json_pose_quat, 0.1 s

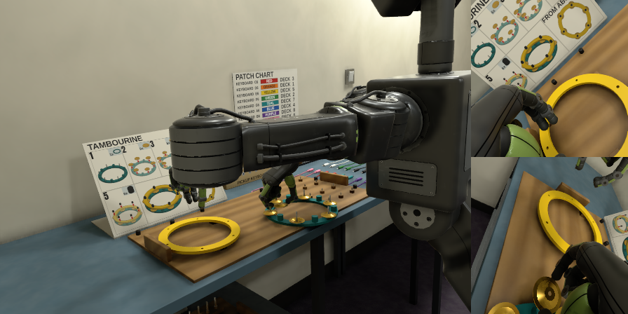R 389 75 63, 0 -1 -100, 39 92 -1, 23, tips 16 20 107, 17 73 108, 7 43 68, -10 41 60, -21 41 55. L 452 313 140, 0 0 -100, -98 22 0, 37, tips 15 -21 124, 24 -73 125, 7 -73 125, -10 -40 66, -21 -39 60. Base. Camera -251 824 439, 71 -66 -22, -69 -72 -7
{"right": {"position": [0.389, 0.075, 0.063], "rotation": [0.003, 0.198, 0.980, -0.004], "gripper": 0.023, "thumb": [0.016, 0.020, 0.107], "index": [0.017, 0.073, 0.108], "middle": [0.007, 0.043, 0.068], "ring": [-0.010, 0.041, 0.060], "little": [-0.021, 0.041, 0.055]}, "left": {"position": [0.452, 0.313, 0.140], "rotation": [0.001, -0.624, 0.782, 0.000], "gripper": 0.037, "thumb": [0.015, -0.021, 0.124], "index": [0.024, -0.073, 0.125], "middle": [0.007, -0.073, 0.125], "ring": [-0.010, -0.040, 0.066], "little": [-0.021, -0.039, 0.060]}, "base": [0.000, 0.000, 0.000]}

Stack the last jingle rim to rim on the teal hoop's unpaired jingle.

{"right": {"position": [0.362, 0.054, 0.061], "rotation": [0.002, 0.187, 0.982, -0.004], "gripper": 0.008, "thumb": [0.016, 0.023, 0.106], "index": [0.017, 0.069, 0.107], "middle": [0.006, 0.043, 0.068], "ring": [-0.010, 0.040, 0.060], "little": [-0.020, 0.040, 0.055]}, "left": {"position": [0.452, 0.312, 0.141], "rotation": [0.002, -0.624, 0.782, 0.001], "gripper": 0.038, "thumb": [0.015, -0.020, 0.124], "index": [0.023, -0.073, 0.125]}}
